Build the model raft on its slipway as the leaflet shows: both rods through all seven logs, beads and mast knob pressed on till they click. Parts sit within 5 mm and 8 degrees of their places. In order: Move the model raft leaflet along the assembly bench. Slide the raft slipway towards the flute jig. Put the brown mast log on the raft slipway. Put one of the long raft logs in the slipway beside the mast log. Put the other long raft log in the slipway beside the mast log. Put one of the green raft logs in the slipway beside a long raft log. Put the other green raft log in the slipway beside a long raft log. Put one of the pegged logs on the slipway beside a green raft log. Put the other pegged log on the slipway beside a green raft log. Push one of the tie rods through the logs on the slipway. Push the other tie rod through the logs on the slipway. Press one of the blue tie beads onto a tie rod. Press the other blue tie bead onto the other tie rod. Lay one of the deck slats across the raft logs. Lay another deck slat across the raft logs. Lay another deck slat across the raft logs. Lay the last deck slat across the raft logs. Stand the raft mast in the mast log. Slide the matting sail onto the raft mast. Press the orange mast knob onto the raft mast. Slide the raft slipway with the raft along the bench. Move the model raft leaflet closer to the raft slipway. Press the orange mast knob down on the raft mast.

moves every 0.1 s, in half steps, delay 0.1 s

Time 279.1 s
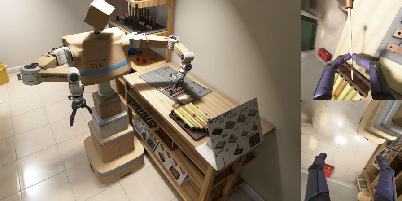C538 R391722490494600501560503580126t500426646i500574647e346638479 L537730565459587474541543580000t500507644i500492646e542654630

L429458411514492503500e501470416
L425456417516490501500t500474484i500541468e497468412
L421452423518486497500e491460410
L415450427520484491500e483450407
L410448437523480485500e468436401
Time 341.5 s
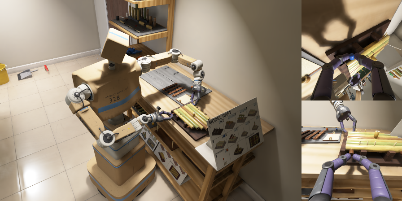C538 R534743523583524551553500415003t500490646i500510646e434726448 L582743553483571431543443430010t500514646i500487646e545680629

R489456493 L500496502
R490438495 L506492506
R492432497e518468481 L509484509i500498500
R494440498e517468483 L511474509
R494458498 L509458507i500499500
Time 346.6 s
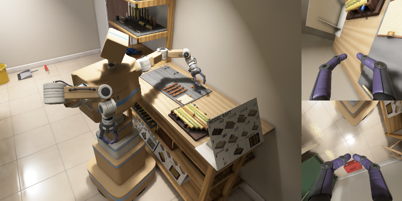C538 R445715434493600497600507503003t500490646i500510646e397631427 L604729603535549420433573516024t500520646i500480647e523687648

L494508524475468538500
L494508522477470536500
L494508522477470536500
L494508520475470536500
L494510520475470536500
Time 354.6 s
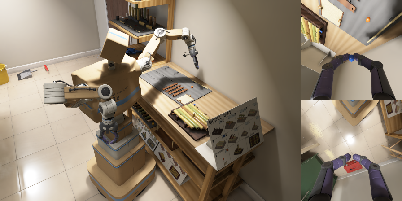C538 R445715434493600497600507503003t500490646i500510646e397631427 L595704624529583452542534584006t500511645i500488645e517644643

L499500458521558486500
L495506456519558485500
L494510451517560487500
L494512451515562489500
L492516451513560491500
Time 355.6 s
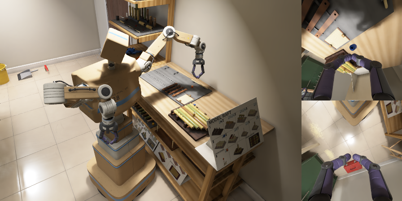C538 R445715433493600497600507503003t500490646i500510646e397631427 L591714597495592462600502491000t500506643i500495643e534634620

L509470535498456502500
Lt500499502i500499503
Li500502500
L498498498t500494497i500508496
Lt500489495i500516493
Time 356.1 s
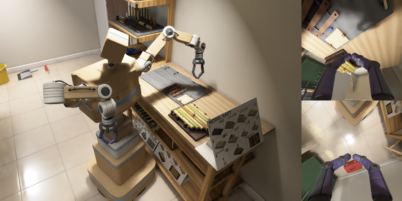C538 R445715433493600497600507503003t500490646i500510646e397631427 L592712600499592461600503504000t500507647i500492647e531634623

L496496502t500486493i500520490
L492498505500498500500t500488494i500518491
L477506514504494500500t500497497i500508495
L460514525510490503500t500509499i500493499
L441522539516484503500t500515501i500485501
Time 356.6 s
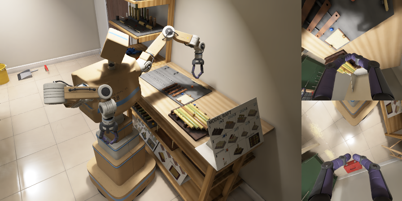C538 R445715433493600497600507503003t500490646i500510646e397631427 L589713603500593463600503507000t500507645i500494646e527633626

L428530549520482504500t500514501
L420534554522480506500
L415538558523478508500
L415538560524476506500i500498500
L415538558522478506500e456498523
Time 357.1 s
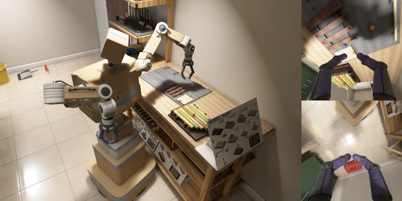C538 R445715434493600497600507503003t500490646i500510646e397631427 L570723617501598480597504526025t500522646i500480647e514629633

L413538559524478506500e458508529
L417536558524478506500e463516531
L424534552521480508500e472512522
L432530545518482505500
L449522534514486505500
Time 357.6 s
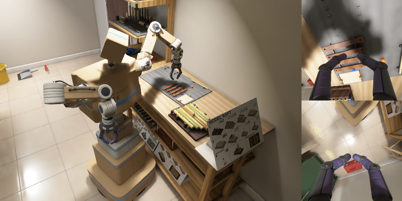C538 R445715434493600497600507503003t500490646i500510646e397631427 L549734633498600500589502545026t500522646i500479647e503632640

L466512523510490503500
L481504513
hold
hold
hold
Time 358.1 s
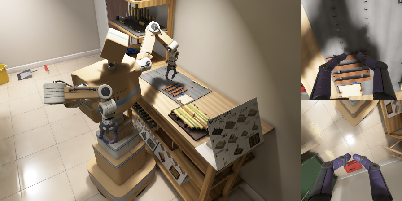C538 R445715433493600497600507503003t500490646i500510646e397631427 L543737637497600505586500551026t500522646i500479647e502632640

hold
B501500500
B507498500
B516495500
B526492500
B535490500
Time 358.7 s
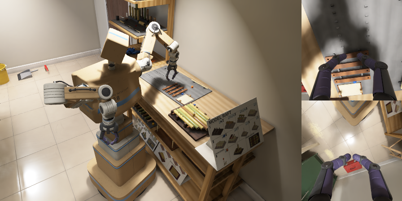C538 R447715430493600497600507503003t500490646i500510646e401631421 L545737634497600505586500551026t500522646i500479647e506632634

B541488500
L500498498 B545487500
B546486500
B544487500
B541488500
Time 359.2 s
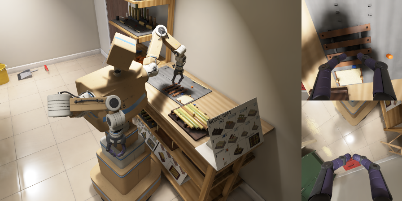C538 R459715411493600498600507503003t500490646i500510646e411631404 L557737615497600505586500551026t500522646i500479647e516632618

L496498504500500500500 B535490500
B525493500
B516495500
hold
hold
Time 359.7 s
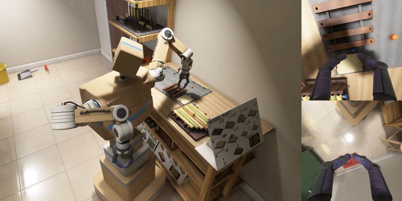C538 R467715396493600497600507503003t500490646i500510646e419631390 L565737600497600505586500551026t500522646i500479647e524632603

hold
hold
hold
hold
hold
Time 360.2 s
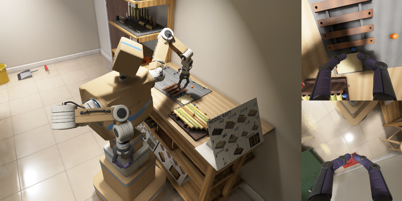C538 R467715396493600497600507503003t500490646i500510646e420631390 L565737600496600505586500551026t500522646i500479647e525632603

hold
E509504
E525512
E537517
E533516
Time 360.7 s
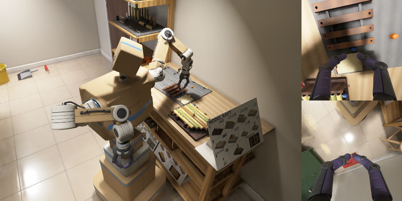C538 R467715397493600497600507503003t500490646i500510646e420631390 L565737600497600505586500551026t500522646i500479647e524632603

hold
hold
hold
hold
hold
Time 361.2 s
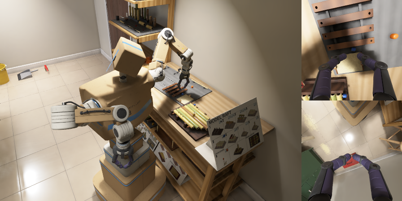C538 R467715397493600497600507503003t500490646i500510646e420631390 L565737600497600505586500551026t500522646i500479647e524632603

hold
L502516500500504500500t500499500
L504534501500508500500
L503540503500508500500
L503534503500506498500
L502524500
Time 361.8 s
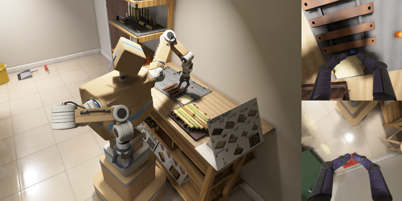C538 R467715397493600497600507503003t500490646i500510646e420631390 L567745601497600505589501546025t500521646i500479647e529636605

L500518500
L498516500
L498514500
L496514499
L496514501
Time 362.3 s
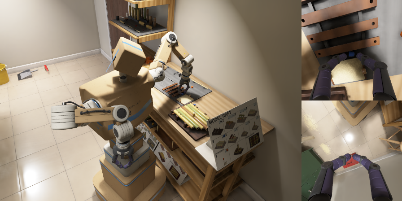C538 R467715397493600497600507503003t500490646i500510646e420631390 L567750601497600506589500546025t500521646i500479647e532640606

hold
L498500500
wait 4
L498498500i500501500
hold
hold
L500498500t500495500i500505500
hold
L498498500i500505500
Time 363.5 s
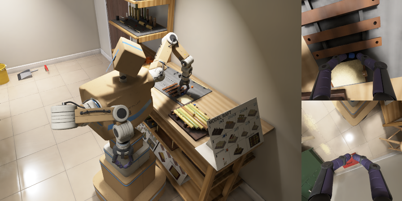C538 R467715397493600497600507503003t500490646i500510646e420631390 L567752601497600506589500546023t500520646i500480647e533641607

Lt500495500i500505500
Li500505500
Lt500498500i500502500
L498496500t500497498i500506497
L498490500t500493497i500512495
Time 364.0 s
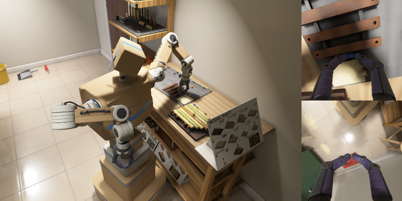C538 R467715397493600497600507503003t500490646i500510646e420631390 L567751601497600506589500546013t500515646i500485647e533640607

L498484501t500490495i500516493
L496480501
L496476499t500489496
L498468500t500490496
L498462500
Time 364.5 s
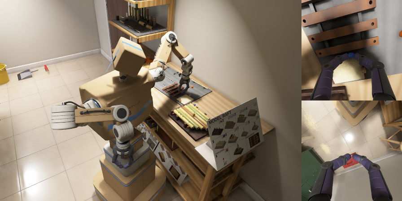C538 R467715397493600497600507503003t500490646i500510646e420631390 L567747601497600506589500546011t500514645i500486646e530637605

L498458501i500515494
L498460500
L498464500
L498472500
hold
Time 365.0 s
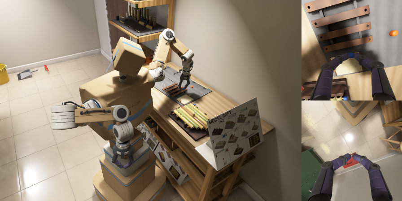C538 R467715397493600497600507503003t500490646i500510646e420631390 L567738601497600506589500546011t500514645i500486646e526633603

hold
hold
L515498489500496500500
L533498475500490500500
L551500465500484500500
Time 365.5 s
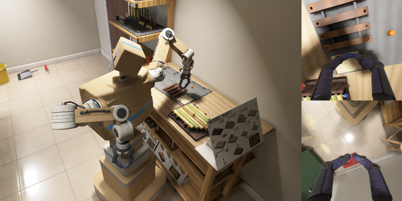C538 R467715397493600497600507503003t500490646i500510646e420631390 L569737599497600506588500548011t500514645i500486646e529633602

L563500457500480500500
L566500454500478500500
L566500454500478498500
L567500452500478498500
L569500450500478498500
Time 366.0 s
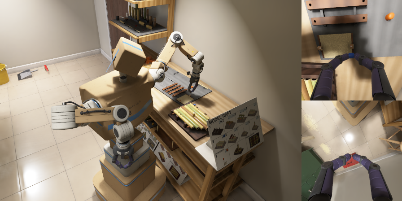C538 R467715397493600497600507503003t500490646i500510646e420631390 L587738587495600505577500563011t500514645i500486646e546639597

L567500450500478500500
L567502452500478500500
L564506455499478498500
L559510458499480498500
L542518469499486498500
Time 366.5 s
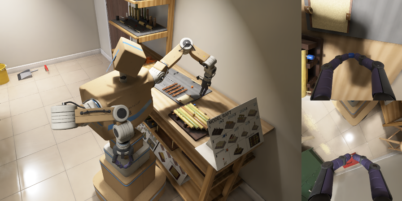C538 R467715396493600497600507503003t500490646i500510646e419631390 L603739575494600505564500577011t500514645i500486646e560644588

L527526480500490498500
L515532489
L505536495
L500536498499500498500
L498530500
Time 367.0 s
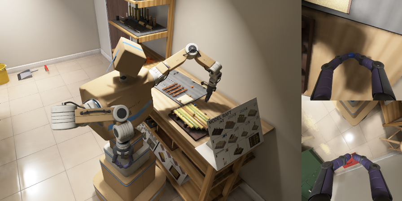C538 R467715397493600497600507503003t500490646i500510646e419631390 L611747570494600504557500582011t500514645i500486646e568650581

L496516499
L496504499
hold
hold
hold
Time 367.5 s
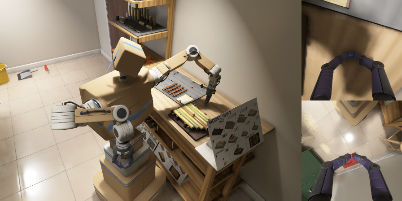C538 R467715397493600497600507503003t500490646i500510646e419631390 L611752570494600504557500582011t500514645i500486646e569653581

hold
L496494501
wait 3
L498498501
L498500501
L498500500
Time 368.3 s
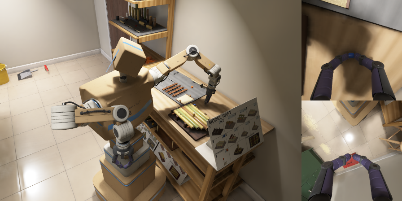C538 R467715397493600497600507503003t500490646i500510646e419631390 L611752570494600504557500582011t500514645i500486646e569653582

L498502500
L498502500500498498500
L496502501
L496500501
L498502500
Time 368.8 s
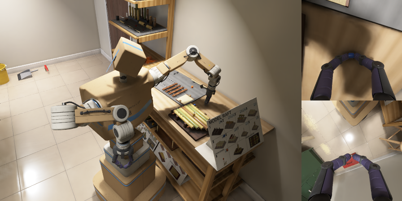C538 R467715397493600497600507503003t500490646i500510646e419631390 L611754570495600504557500582011t500514645i500486646e569654582

L498500500
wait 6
Li500514494
Lt500496499i500507498
L496496499t500501500i500499500
Lt500503500i500498500
Lt500504500i500496500
Lt500506500i500495500
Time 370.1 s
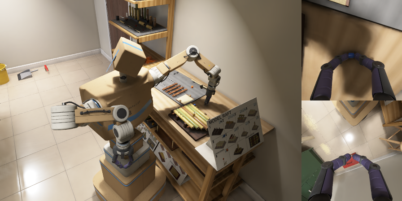C538 R467715397493600497600507503003t500490646i500510646e419631390 L611754570495600504557500582014t500515646i500485646e569654582

Lt500506500i500494500
Lt500506501i500494501
Li500495501
Lt500501501
hold
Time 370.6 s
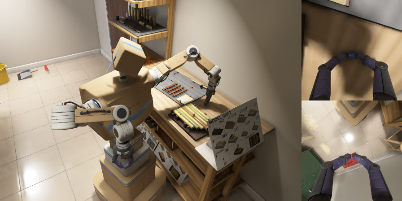C538 R467715396493600497600507503003t500490646i500510646e419631390 L611754570495600504557500582028t500522646i500478646e569654582

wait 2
L498492500
L498484501
L498472501t500499500i500501500
L496464499i500502500
L496458499
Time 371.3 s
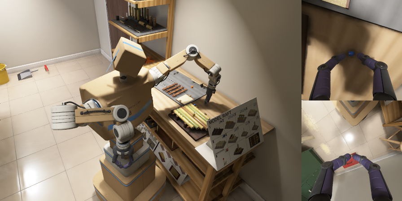C538 R467715397493600497600507503003t500490646i500510646e419631390 L611750570495600504557500582028t500522646i500477647e568653582

L498454500
L498464501
L498480501
hold
hold
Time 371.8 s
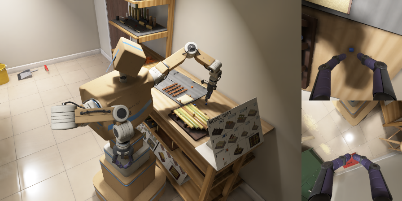C538 R467715397493600497600507503003t500490646i500510646e419631390 L611743570495600504557500582026t500521646i500479647e566648582

L496498501500502500500t500499500i500501500
L496496501499512498500
L496494499495524497500
L496492501491536494500i500501500
L496492501489546493500
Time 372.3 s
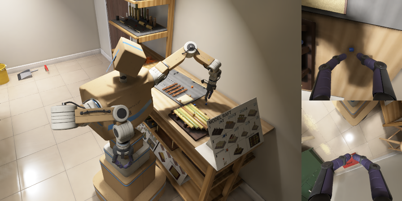C538 R467715396493600497600507503003t500490646i500510646e419631390 L611742570498600501569501572024t500520646i500479647e564647584

L496490501488552491500
L496490501486554491500
L495492503485552492500
L495492503487554493500
L498490501487554495500
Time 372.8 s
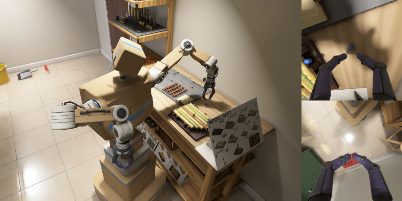C538 R467715397493600497600507503003t500490646i500510646e419631390 L611741570502599488595502530024t500520646i500480647e559646591

L498490501486552497500
L497492503484554498500
L497492503484554500500
L498490501485554503500
L498490501485554503500
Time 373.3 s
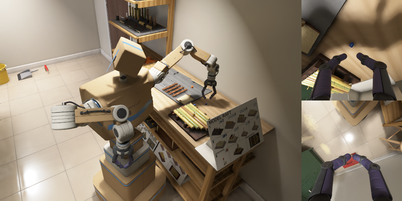C538 R467715397493600497600507503003t500490646i500510646e419631390 L611739571494597476599502486024t500520646i500480647e560646590

L498490501485552503500
L498492501485548503500
L498494500489538504500
L498494500491526502500
hold
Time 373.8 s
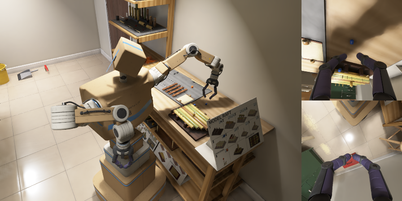C538 R467715396493600497600507503003t500490646i500510646e419631390 L611738570479593470583501444024t500520646i500480647e567648581

L496496501498504500500
hold
hold
L500520502500498498500
L500540502
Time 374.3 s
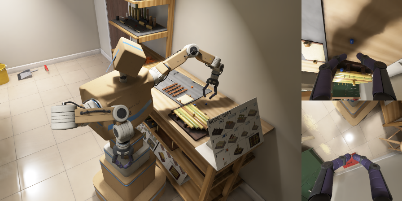C538 R467715396493600497600507503003t500490646i500510646e419631390 L611740571479593469582500443024t500520646i500480647e567650581

L499546504
L497544503
L498534501
L498526501
L498522500
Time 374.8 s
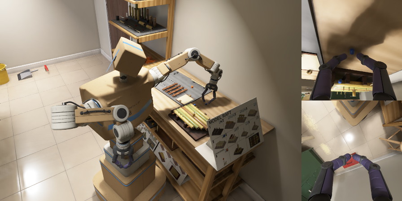C538 R467715397493600497600507503003t500490646i500510646e419631390 L611750571479593469582500443024t500520646i500480647e570656582

L496520499
L496510501
hold
Li500501500
hold
Lt500495500i500505500
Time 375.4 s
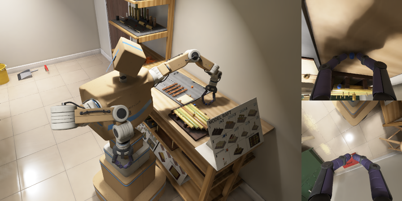C538 R467715396493600497600507503003t500490646i500510646e419631390 L611754571479593469583500443023t500520646i500480647e570659582

hold
Lt500494500i500505500
Lt500494500i500505500
Lt500494500i500505500
Lt500493499i500505500
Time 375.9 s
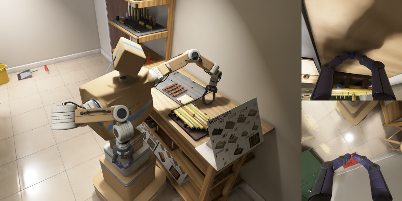C538 R467715396493600497600507503003t500490646i500510646e419631390 L612754571480593469582499443012t500515647i500487647e570659582

Lt500493499i500505500
Lt500495498i500505498
Lt500491496i500512494
L494494501t500486493i500519490
L496482501
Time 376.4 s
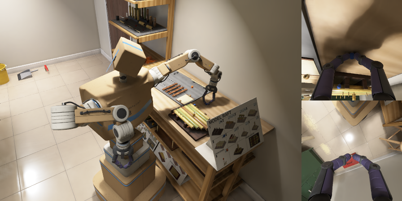C538 R467715396493600497600507503003t500490646i500510646e419631390 L612754571480593469583499444008t500513646i500489646e570659582

L496472499t500488495i500516493
L496466499t500493497i500510496
L496454499t500494498i500508497
L496442499
L496432499
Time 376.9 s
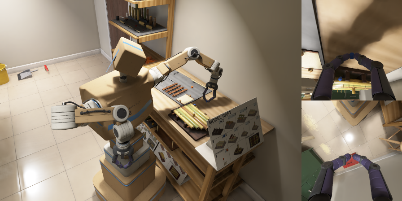C538 R467715397493600497600507503003t500490646i500510646e419631390 L611744571480593469583500444008t500513646i500488646e568652582

L496430499t500493497i500510496
L496440499
L496456499t500491496i500512495
L498476501t500493497i500510496
Lt500494498i500509497
